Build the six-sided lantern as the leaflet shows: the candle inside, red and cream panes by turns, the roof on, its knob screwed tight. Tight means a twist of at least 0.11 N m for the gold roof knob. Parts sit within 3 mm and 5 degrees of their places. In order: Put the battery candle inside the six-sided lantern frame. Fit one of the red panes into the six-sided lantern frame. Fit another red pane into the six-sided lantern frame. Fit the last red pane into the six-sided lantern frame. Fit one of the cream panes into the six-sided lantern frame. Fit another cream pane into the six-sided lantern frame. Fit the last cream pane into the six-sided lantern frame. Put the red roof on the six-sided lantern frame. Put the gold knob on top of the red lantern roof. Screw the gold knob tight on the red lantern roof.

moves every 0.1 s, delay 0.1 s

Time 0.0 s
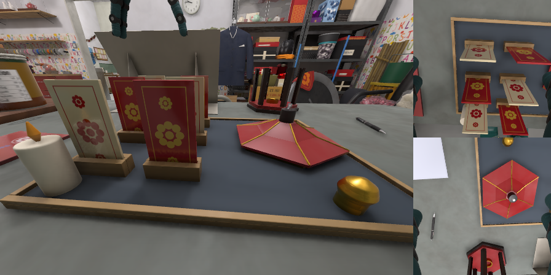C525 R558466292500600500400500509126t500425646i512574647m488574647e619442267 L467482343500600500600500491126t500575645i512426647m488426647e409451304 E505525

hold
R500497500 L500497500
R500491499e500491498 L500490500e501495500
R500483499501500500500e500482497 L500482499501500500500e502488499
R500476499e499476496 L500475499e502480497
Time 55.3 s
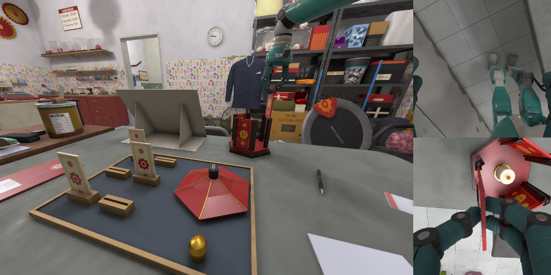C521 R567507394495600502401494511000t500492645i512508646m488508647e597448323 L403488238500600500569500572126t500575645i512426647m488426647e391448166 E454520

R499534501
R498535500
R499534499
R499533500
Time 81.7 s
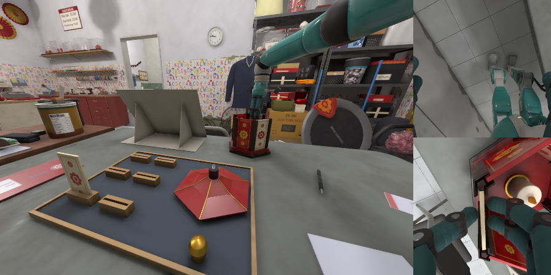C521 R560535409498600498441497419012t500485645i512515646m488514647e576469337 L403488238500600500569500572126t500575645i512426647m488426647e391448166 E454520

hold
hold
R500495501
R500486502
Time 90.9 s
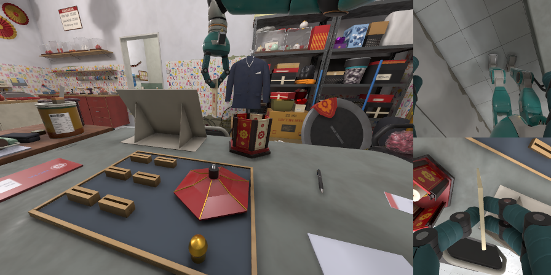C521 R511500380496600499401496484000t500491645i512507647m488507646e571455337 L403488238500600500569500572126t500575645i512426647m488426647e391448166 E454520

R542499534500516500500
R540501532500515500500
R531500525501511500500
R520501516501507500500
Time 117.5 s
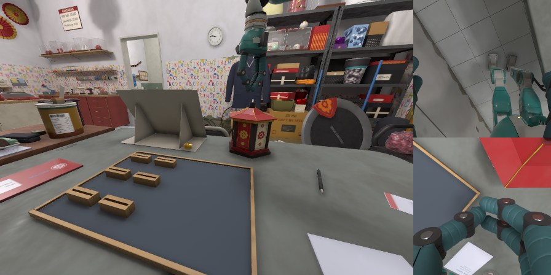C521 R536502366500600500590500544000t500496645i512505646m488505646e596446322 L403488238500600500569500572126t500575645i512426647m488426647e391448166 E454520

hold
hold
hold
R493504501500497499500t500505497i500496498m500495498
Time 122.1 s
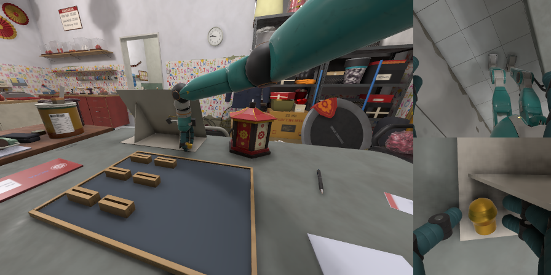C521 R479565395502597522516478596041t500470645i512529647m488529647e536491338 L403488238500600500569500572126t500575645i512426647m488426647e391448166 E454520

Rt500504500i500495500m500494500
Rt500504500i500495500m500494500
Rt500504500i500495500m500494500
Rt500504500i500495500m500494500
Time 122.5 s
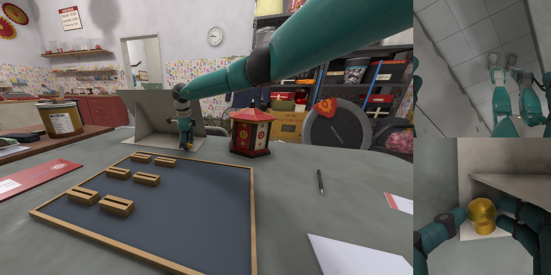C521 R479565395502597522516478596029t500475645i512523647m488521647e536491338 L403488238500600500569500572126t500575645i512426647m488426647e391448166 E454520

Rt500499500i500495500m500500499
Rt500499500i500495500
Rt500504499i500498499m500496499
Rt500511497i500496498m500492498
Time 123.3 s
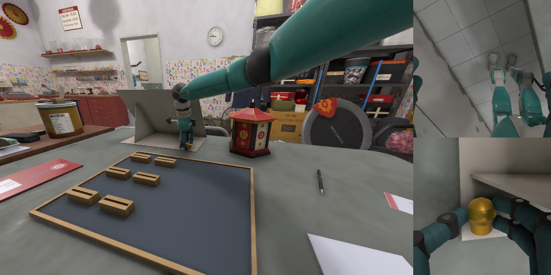C521 R479565395502597522516478596022t500478645i512518646m488517646e536491338 L403488238500600500569500572126t500575645i512426647m488426647e391448166 E454520

R500494499
R500487496
R501481488
R503478480500500501500
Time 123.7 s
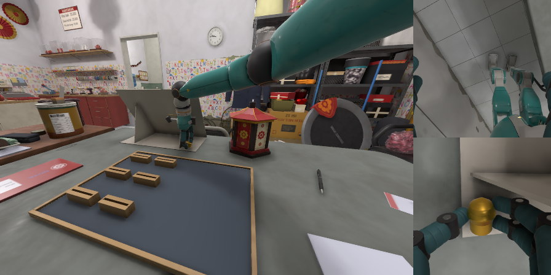C521 R479562394502597522516478596022t500478645i512518646m488517646e538490338 L403488238500600500569500572126t500575645i512426647m488426647e391448166 E454520

R505479474500500503500
R508482472500500506500
R509489475500500511500
R508495479500499515500
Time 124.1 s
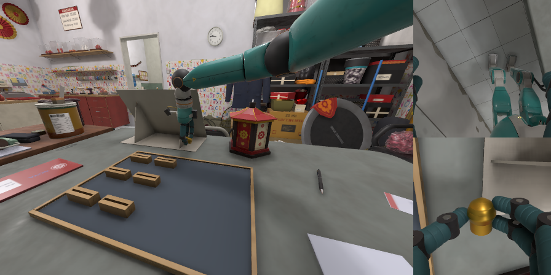C521 R481554384497597523517478596022t500478645i512518646m488517646e550485340 L403488238500600500569500572126t500575645i512426647m488426647e391448166 E454520

R508499480500499516500
R508500480500499516500
R507500481501499517500
R508501482501499517500
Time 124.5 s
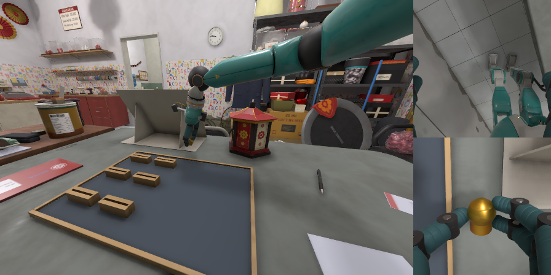C521 R484552375476594524520481596022t500478645i512518646m488516646e568482339 L403488238500600500569500572126t500575645i512426647m488426647e391448166 E454520

R508501482501499517500
R507500481500499516500
R507500480500499516500
R507500481501498517500
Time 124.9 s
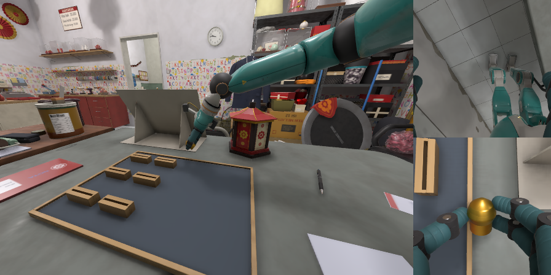C521 R487552367453585525523485596022t500478645i512518646m488516646e583478335 L403488238500600500569500572126t500575645i512426647m488426647e391448166 E454520

R507500481501498517500
R507500480501498516500
R507500479501498516500
R506501478501498516500
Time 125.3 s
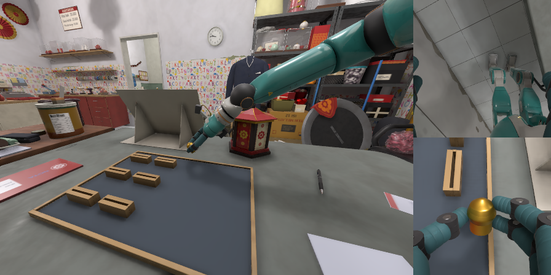C521 R489552359433571525524489596022t500478645i512518646m488516646e593475330 L403488238500600500569500572126t500575645i512426647m488426647e391448166 E454520

R506501479501498517500
R508500482501498517500
R509501483501499516500
R508502484502499515500
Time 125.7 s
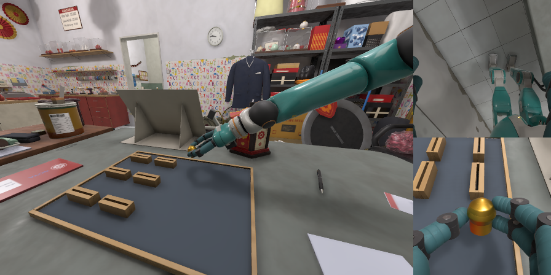C521 R492551350418552523523494597022t500478645i512518646m488516646e605487321 L403488238500600500569500572126t500575645i512426647m488426647e391448166 E454520

R506511487502499513500
R504520491501499509500
R501522495500499505500
R500518498500500502500
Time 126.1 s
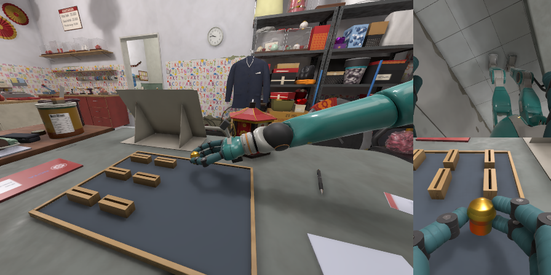C521 R494555344409536522523496597022t500478645i512518646m488516646e612503308 L403488238500600500569500572126t500575645i512426647m488426647e391448166 E454520

R500511500
hold
hold
hold
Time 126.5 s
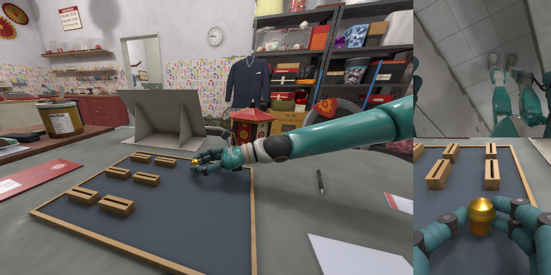C521 R494560344409534522523497597022t500478645i512518646m488516646e611508306 L403488238500600500569500572126t500575645i512426647m488426647e391448166 E454520

R499502499i500490496m500490496
R499505498
R499507499
R499506500
hold
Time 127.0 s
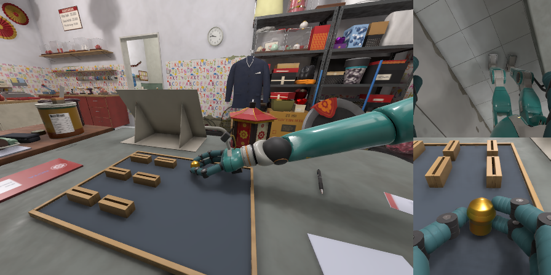C521 R494562343409534522523497597021t500478645i512518646m488516646e610509306 L403488238500600500569500572126t500575645i512426647m488426647e391448166 E454520

hold
hold
Rt500506499i500495499m500495499
Rt500499500i500499500m500499500
Rt500499500i500502500m500502500
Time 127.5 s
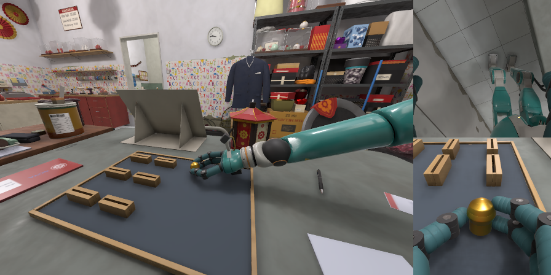C521 R494563343409534522523497597022t500478645i512518646m488516646e610510306 L403488238500600500569500572126t500575645i512426647m488426647e391448166 E454520

Rt500498500i500503500m500503500
Rt500497500i500504500m500504500
Rt500492500i500509500m500510500
Rt500490500i500512500m500513500
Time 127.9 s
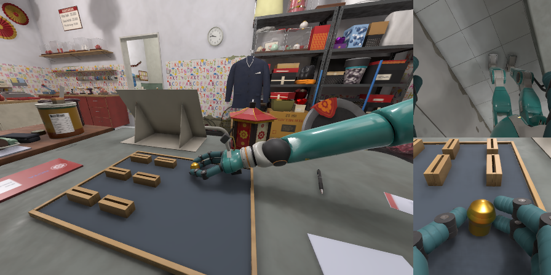C521 R494563343409534522523497597028t500475645i512521646m488519646e610510306 L403488238500600500569500572126t500575645i512426647m488426647e391448166 E454520

Rt500492500m500511500
Rt500497500m500507500
hold
hold
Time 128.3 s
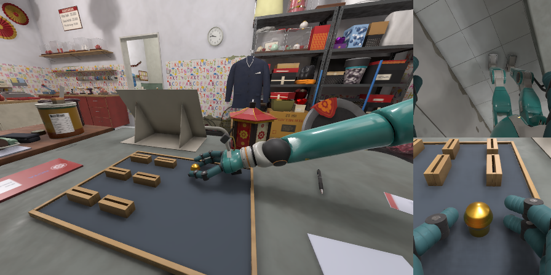C521 R494563343409534522523497597049t500466645i512532647m488531646e610510306 L403488238500600500569500572126t500575645i512426647m488426647e391448166 E454520

hold
R500500500500500498500
R500500500500500495500
R499499500499499491500
R499499500497499487500e493472523
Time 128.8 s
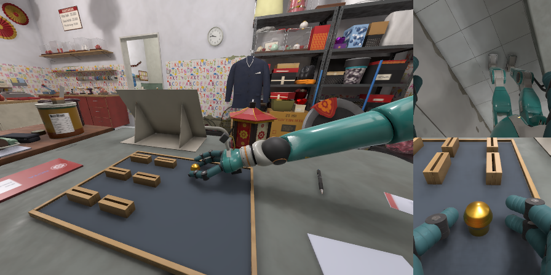C521 R494563343410537522522496597050t500466645i512533647m488533646e610508307 L403488238500600500569500572126t500575645i512426647m488426647e391448166 E454520

R498498500496499484500
R498498499496499482500e486468526
R498498500497499481500e483470525
R499498499496498480500
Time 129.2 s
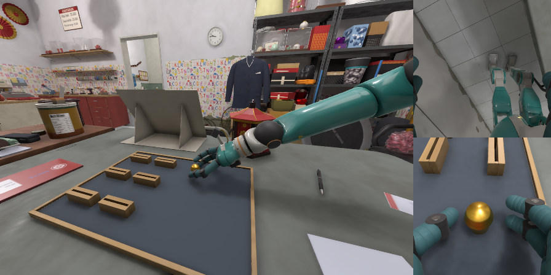C521 R493563343420557519520496598050t500466645i512533647m488533646e605496318 L403488238500600500569500572126t500575645i512426647m488426647e391448166 E454520

R499498500496499481500e478474522
R499497500496499481500
R499499499496499481500
R499499501496499481500
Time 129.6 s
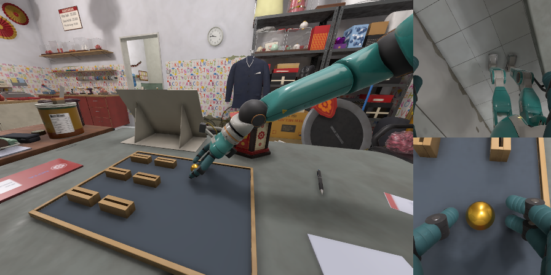C521 R493563343439578514518496598050t500466645i512533647m488533646e597486327 L403488238500600500569500572126t500575645i512426647m488426647e391448166 E454520

R498499501496499481500
R497498500496499481500
R497499499496500481500
R498500500496500482500
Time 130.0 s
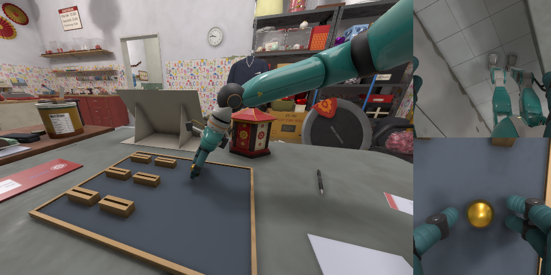C521 R493563343463592509515497599050t500466645i512533647m488533646e587487332 L403488238500600500569500572126t500575645i512426647m488426647e391448166 E454520

R498500500496500482500
R498500500496500482500
R498500500497500484500
R499500500498500488500
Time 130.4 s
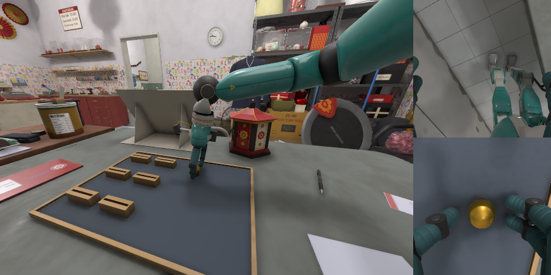C521 R493563342488599503514499599050t500466645i512533647m488533646e573491336 L403488238500600500569500572126t500575645i512426647m488426647e391448166 E454520

R500499500498500493500
R500499500499500497500
hold
hold
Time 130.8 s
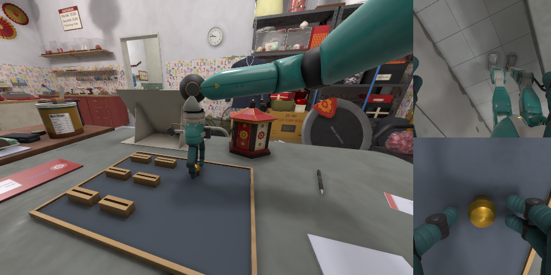C521 R493562342500600500514500599050t500466645i512533647m488533646e567493337 L403488238500600500569500572126t500575645i512426647m488426647e391448166 E454520

hold
R499500499t500505500i500495500m500495500
R498500499
Rt500505500i500495500
Rt500505500i500495500m500495500
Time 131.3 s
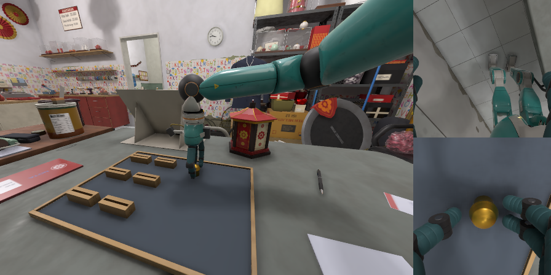C521 R493563342500600500514500599042t500470646i512529647m488529646e566493337 L403488238500600500569500572126t500575645i512426647m488426647e391448166 E454520

Rt500505500i500495500m500495500
Rt500505500i500495500
Rt500505500i500495500m500496500
Rt500505500i500495500m500496500
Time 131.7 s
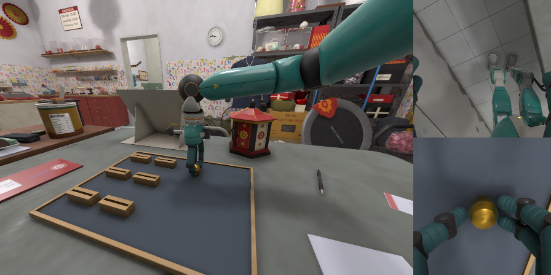C521 R493563342500600500514500599031t500476646i512523647m488524646e566493337 L403488238500600500569500572126t500575645i512426647m488426647e391448166 E454520

Rt500505500i500495500m500496500
Rt500501500i500495500m500496500
Ri500501500m500499500
Rt500506498i500496499m500497499
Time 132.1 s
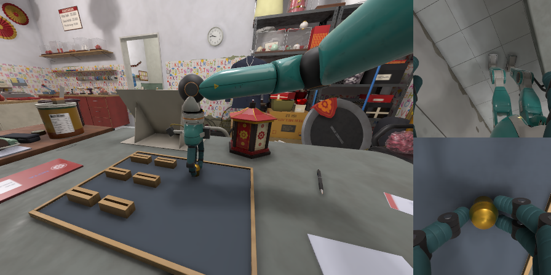C521 R493563342500600500514500599025t500478646i512520647m488521647e566493337 L403488238500600500569500572126t500575645i512426647m488426647e391448166 E454520

Rt500512496i500493497m500494498
R500498499t500515495i500489496m500491497
R500490499t500513495m500491497
R499479500i500489497m500490497
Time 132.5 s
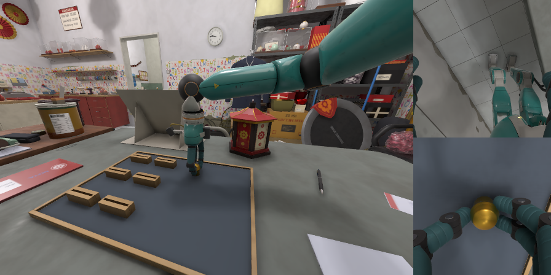C521 R493562342500600500514500599022t500481645i512520646m488520646e566493337 L403488238500600500569500572126t500575645i512426647m488426647e391448166 E454520

R500464501
R501452500
R501445500
R500443499
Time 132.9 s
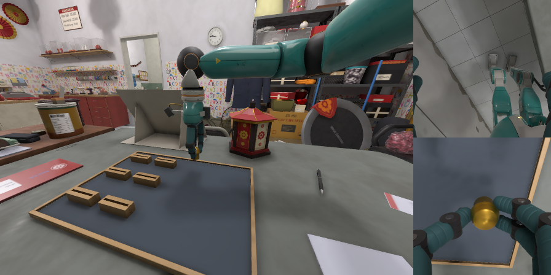C521 R493545342500600501514499599021t500481645i512520647m488520646e567486338 L403488238500600500569500572126t500575645i512426647m488426647e391448166 E454520

R499442499
R500443501
R504444506
R509447511500499500500
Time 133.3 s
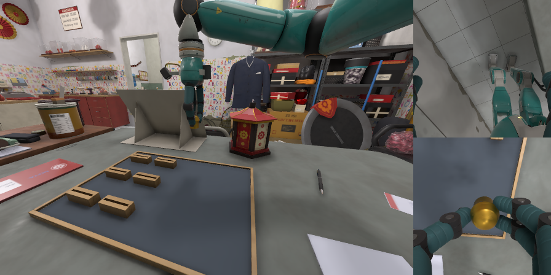C521 R493520342500600501514499599021t500481645i512520647m488520646e567475340 L403488238500600500569500572126t500575645i512426647m488426647e391448166 E454520

R519455518500497500500e513470496
R529465527499496500500e523469492
R537478534499495500500e527479490
R540489538500495500500e527487489
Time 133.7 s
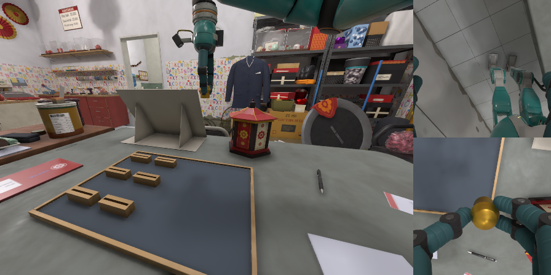C521 R502502352499600500510500600021t500481645i512520647m488520646e572463338 L403488238500600500569500572126t500575645i512426647m488426647e391448166 E454520

R542497539500495499500e526489488
R542497539501495500500
R542501537501494500500
R542501538500494500500
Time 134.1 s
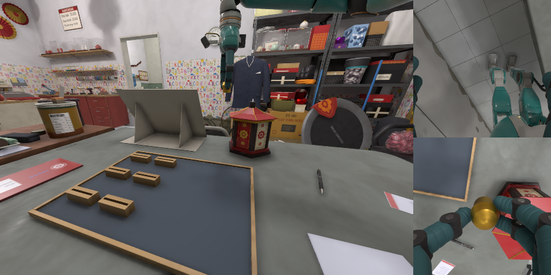C521 R520500368499600500502500600021t500481645i512520647m488520646e583458333 L403488238500600500569500572126t500575645i512426647m488426647e391448166 E454520

R542502539500495499500
R541503540501495499500
R540502539501495499500
R538501535500495500500
